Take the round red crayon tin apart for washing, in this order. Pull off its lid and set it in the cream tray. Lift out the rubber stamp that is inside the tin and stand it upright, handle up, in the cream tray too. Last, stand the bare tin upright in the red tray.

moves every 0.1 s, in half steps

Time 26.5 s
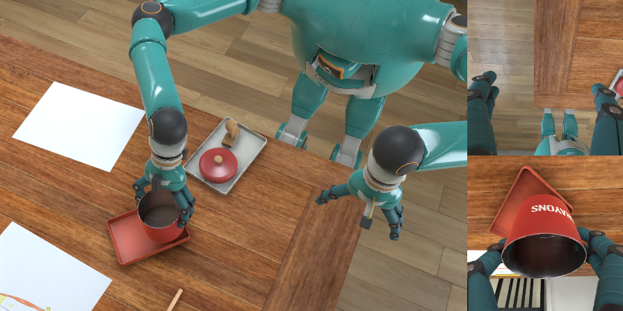C560 R462736351486594469591500459088t500445646i512549647m488550647e458685443 L563704336500600500409500542126t500575645i512426647m488426647e632664361

R427520484498516500500
R460534492
R488540499
R502534502500500502500
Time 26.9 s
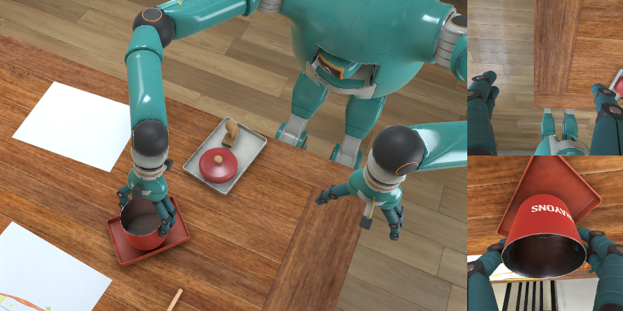C560 R455743350485594469589500454088t500445646i512549647m488550647e458688442 L563704336500600500409500542126t500575645i512426647m488426647e632664361

R504524502
R502510500
hold
R500502502
hold
Rt500513500i500490500m500489500
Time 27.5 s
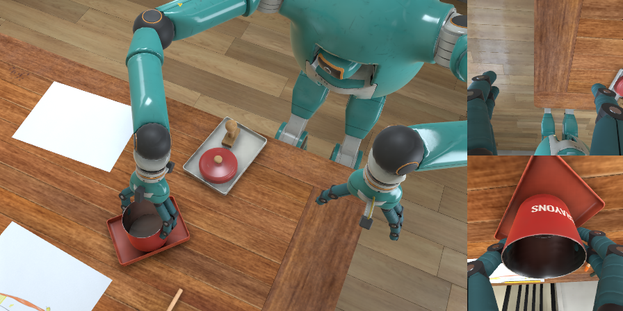C560 R455745350484594469589500454088t500445646i512549647m488550647e458690443 L563704336500600500409500542126t500575645i512426647m488426647e632664361

R500500500t500504500i500497500m500496500
R500498500t500499500i500501500m500501500
R500496500t500498500i500502500m500502500
R500494500t500497500i500503500m500503500
R500490500t500496500i500504500m500504500
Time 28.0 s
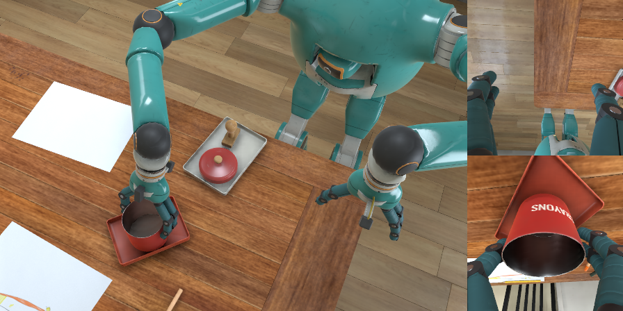C560 R455745350484594469589500454093t500442645i512552647m488552647e458690443 L563704336500600500409500542126t500575645i512426647m488426647e632664361

R500486500t500490500i500513500m500512500
R502472506t500484500i500519500m500518500
R507458514t500488501i500514501m500514501
R513438521i500512499m500511499e493462516
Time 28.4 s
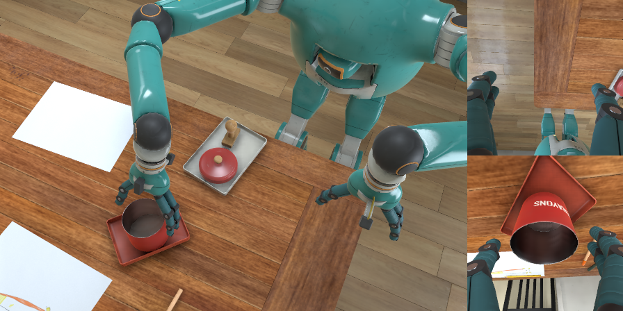C560 R456739352484594469589500454124t500427646i512569647m488569647e458687444 L563704336500600500409500542126t500575645i512426647m488426647e632664361

R518424529t500497500
R522420545
R527424559t500499499m500502500
R525434561
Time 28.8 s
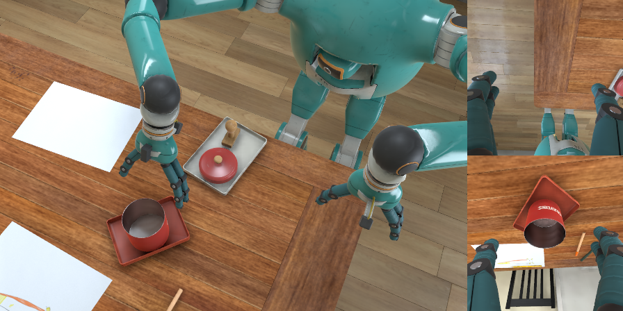C560 R461720363484594469589500454126t500425646i512574646m488574646e455678451 L563704336500600500409500542126t500575645i512426647m488426647e632664361

R525444553
R520462539
R514476527
R507488514
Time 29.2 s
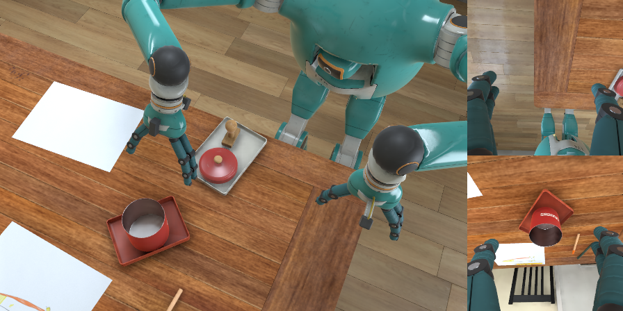C560 R465713370484594469589500454126t500425645i512574646m488574647e453674458 L563704336500600500409500542126t500575645i512426647m488426647e632664361

hold
hold
hold
hold
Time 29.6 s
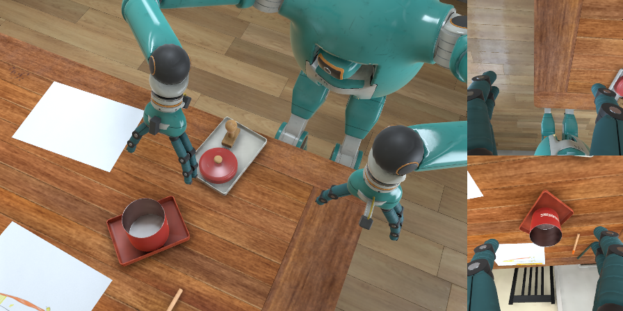C560 R465713370484594469589500454126t500425645i512574646m488574647e453674458 L563704336500600500409500542126t500575645i512426647m488426647e632664361

hold
hold
hold
hold
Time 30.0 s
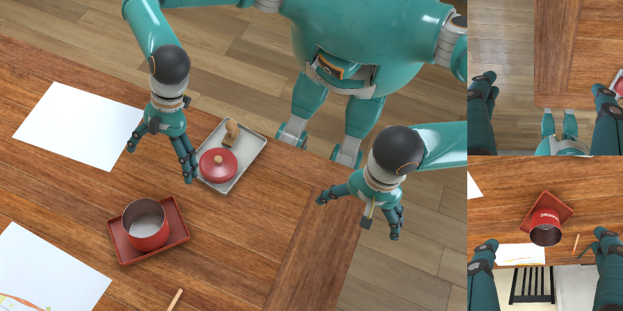C560 R465713370484594469589500454126t500425645i512574646m488574647e453674458 L563704336500600500409500542126t500575645i512426647m488426647e632664361

hold
hold
hold
hold
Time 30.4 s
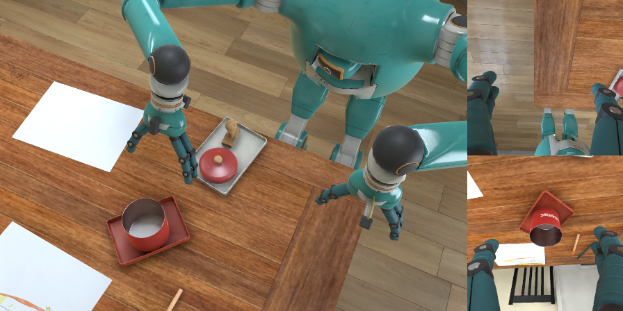C560 R465713370484594469589500454126t500425645i512574646m488574647e453674458 L563704336500600500409500542126t500575645i512426647m488426647e632664361

done
